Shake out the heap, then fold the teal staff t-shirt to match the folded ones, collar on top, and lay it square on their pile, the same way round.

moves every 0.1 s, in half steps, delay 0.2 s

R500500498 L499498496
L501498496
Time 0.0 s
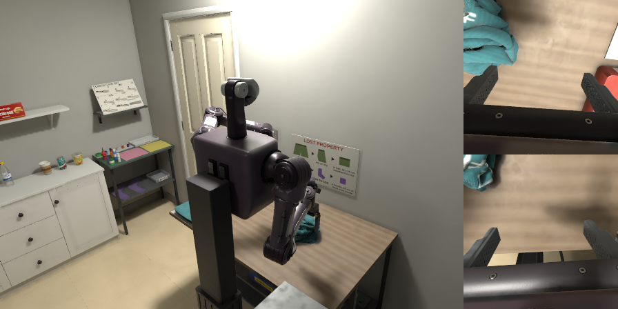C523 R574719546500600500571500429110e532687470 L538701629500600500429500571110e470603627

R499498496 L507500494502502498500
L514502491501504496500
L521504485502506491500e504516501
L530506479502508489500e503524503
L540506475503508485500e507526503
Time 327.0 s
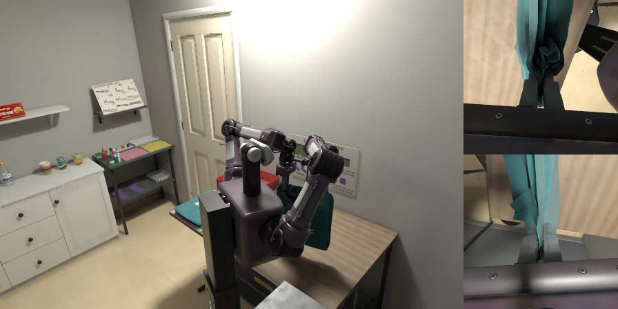C523 R591681541494599492559510580007e572606470 L553682568494599491436489424007e494618617

R468498474498522502500e511502475 L492498500498520502500
R468498474498522502500e513504475 L492498502498520502500
R466498476498522502500e505502474 L494500501500522502500
R464498477498524502500e500500473 L494500499500522502500
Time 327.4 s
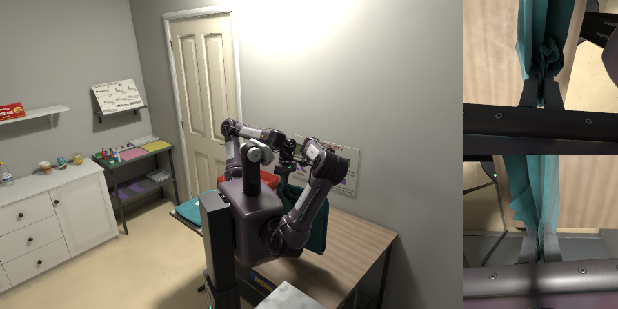C523 R585681535491599492572512568007e573606464 L552681569491599491425487435007e493617616

R464498477498524502500e504502472 L493498497500522502500
R464498477498522502500 L493498497500520502500
R462500477498522502500 L493498497498520502500
R463500479498524502500 L495498497498522502500
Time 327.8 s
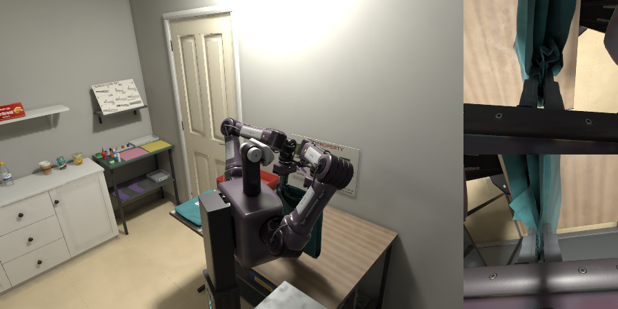C523 R577681531488599493583514554007e574607457 L551681570488599493415486449007e493615614

R463498479498524502500 L495500497500522502500
R461498480498522502500 L495500495500520502500
R459500480500522502500 L493498495500520500500
R459500482500522502500 L493498495500520500500
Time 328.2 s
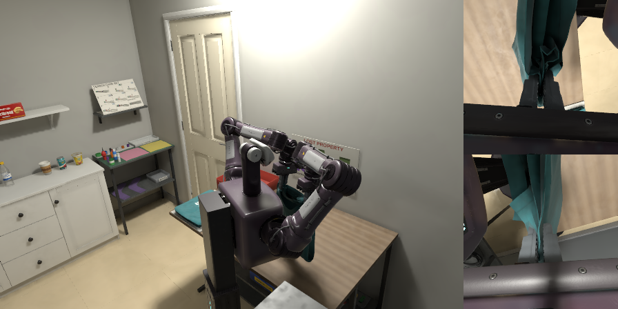C523 R569681527486599494591516538007e578610452 L550682570485599494409484463007e494614612

R464498483498520502500 L494498493500520502500
R468498486498518502500 L496498493500518502500
R473498489500516502500 L497500495500514502500
R478500490500512500500e502504491 L497500495500510502500
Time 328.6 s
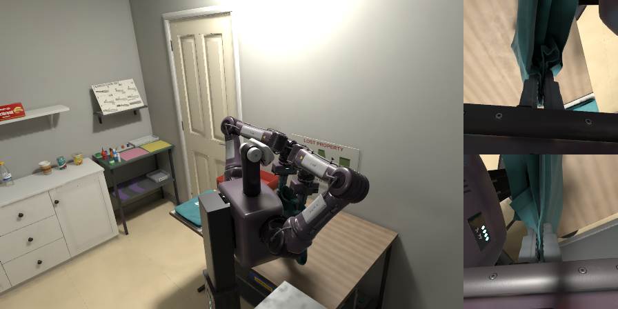C523 R561681523484599496596517523007e582613448 L549681569484599496404483477007e495612611

R482500492498508500500 L495498495500508500500
R487498495500506500500 L495498497500506500500
R489498498500504502500 L498500498500504500500
hold
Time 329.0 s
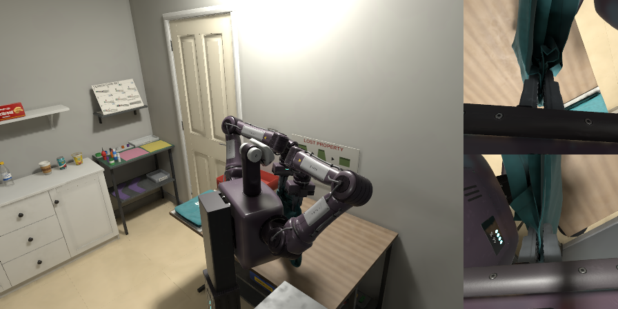C523 R557681522483599497597517515007e583614446 L549681568483599497403483484007e495612610

hold
L498498498
hold
hold
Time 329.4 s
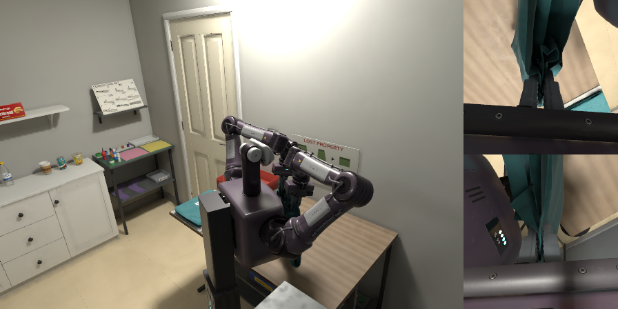C523 R556681522482598498597518514007e583615446 L549682568483598497403483485007e495612610

hold
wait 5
B500501500
B499505503
B497512508
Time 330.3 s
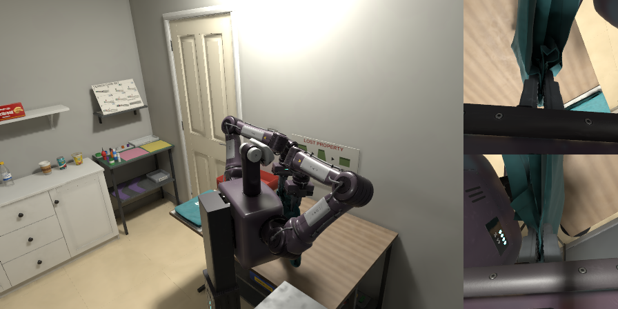C523 R556681522482598498597518514007e583615446 L549681568483598497403483485007e495612610

B496519514
B495525518
B493532522
B491538526
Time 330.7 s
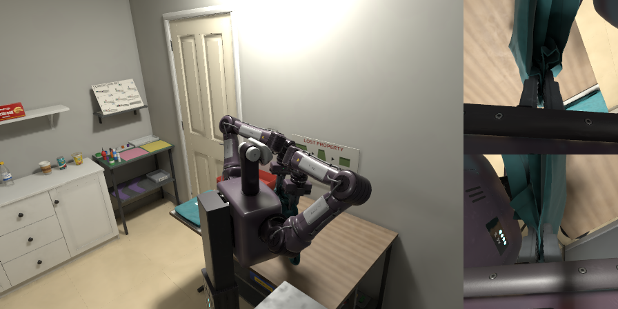C523 R552681528482598498597518517007e581615456 L544681574483598497403483482007e486612616

B490543530
B489548534
B487552536
B486555539
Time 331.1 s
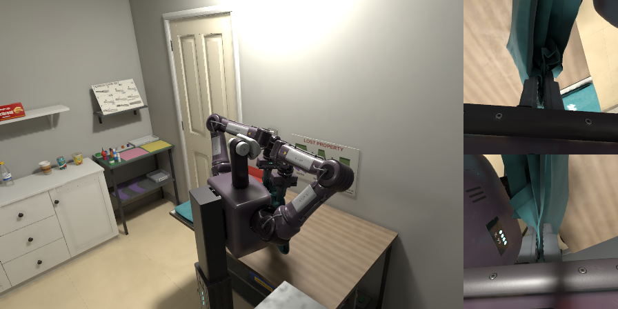C523 R540681548483598496595518525007e574615480 L527681593483598496405483474007e465612631

B486558541
B485560542
B485561543
B485562544
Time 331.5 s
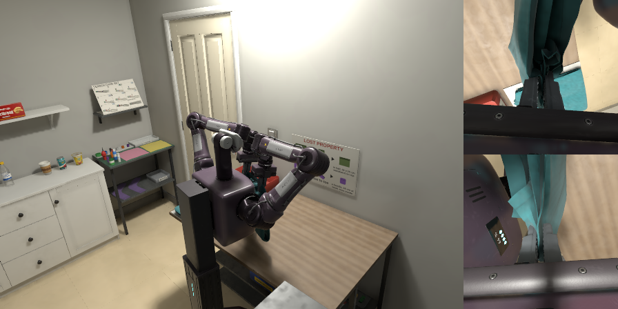C523 R519681573483598494591518537007e561615510 L501681616484598493409483463007e434612646

B484562544
B484561543
B485559542
B487557540
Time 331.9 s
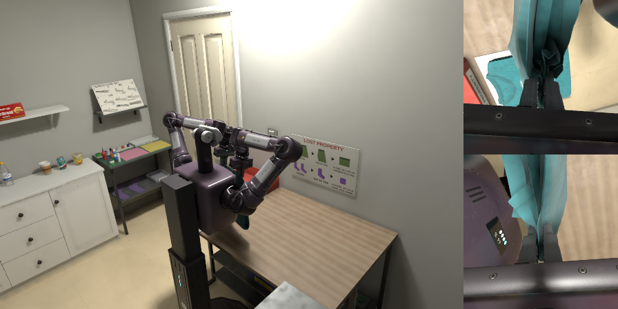C523 R492681599484598491586518549006e543615541 L469682639485598491415483451007e398612659

B487554537
B488550535
B489545532
B491540528
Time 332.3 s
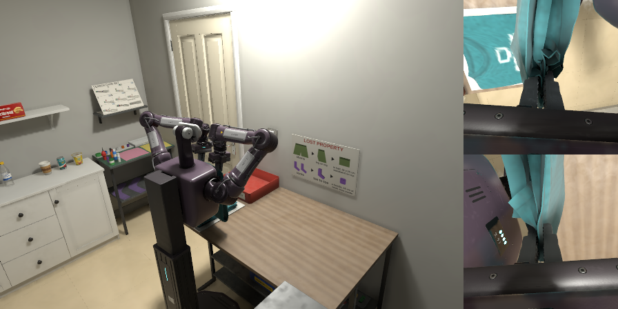C523 R465681618486598489579518559006e524615566 L437682655486598489421483441007e367612666

B492535524
B494529520
B495522516
B497515511
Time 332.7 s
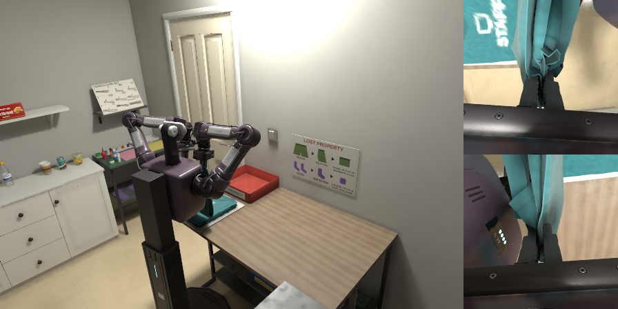C523 R446681629487598488574518565006e510615581 L415681663487599488427483434007e345612669

B498509506
hold
hold
hold
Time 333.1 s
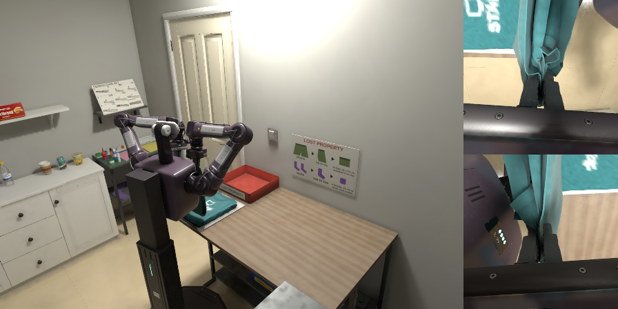C523 R439681632487598488572518567006e505615585 L407681666488598488428483432007e339612669

hold
hold
hold
hold
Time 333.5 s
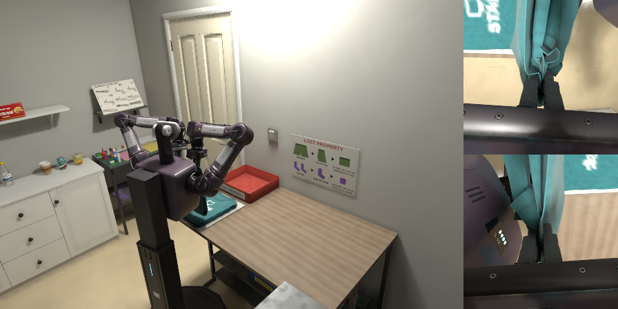C523 R440681632487598488572518567006e505615586 L408681666487598488428483432007e339612669

hold
hold
hold
hold
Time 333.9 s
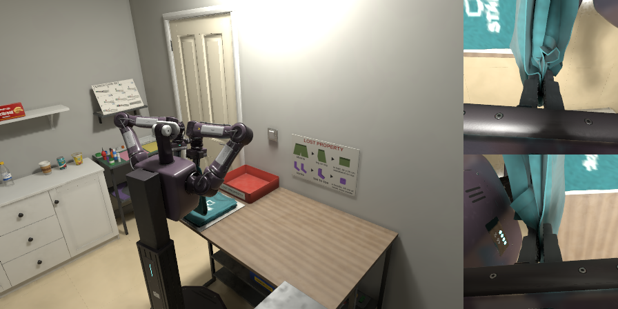C523 R439681632487598488572518567006e505615586 L407681666488598488428483432007e339612669

hold
B499501500
B493506500
B483513500
